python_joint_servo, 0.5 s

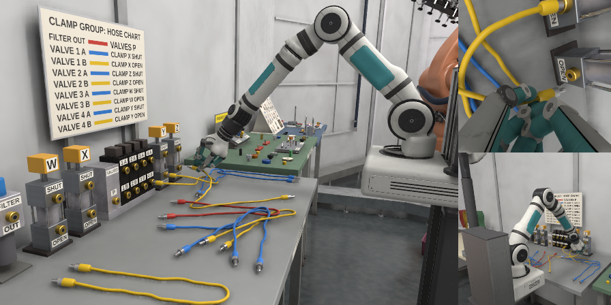R joints -2 35 104 49 7 17, 736 46 61, 59 11 -80, 41 -90 18, 15, tips 0 -10 147, -20 7 93, 16 21 146, -6 8 146, 12 4 124. Torso joints 670. Base. Camera 123 1132 393, 40 -89 -22, -91 -42 1
arm.servo_j([-0.035, 0.610, 1.820, 0.855, 0.117, 0.299])
arm.gripper.move(0.015)
arm.move_thumb(0.000, -0.010, 0.147)
arm.move_index(-0.020, 0.007, 0.093)
arm.move_middle(0.016, 0.021, 0.146)
arm.move_ring(-0.006, 0.008, 0.146)
arm.move_little(0.012, 0.004, 0.124)
torso.move(0.670)
base.move(0.000, 0.000, 0.000)

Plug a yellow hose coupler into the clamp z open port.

arm.servo_j([-0.037, 0.633, 1.787, 0.784, 0.118, 0.367])
arm.gripper.move(0.000)
arm.move_thumb(0.000, -0.005, 0.144)
arm.move_index(-0.020, 0.007, 0.094)
arm.move_ring(-0.003, 0.005, 0.144)
arm.move_little(0.013, 0.004, 0.124)
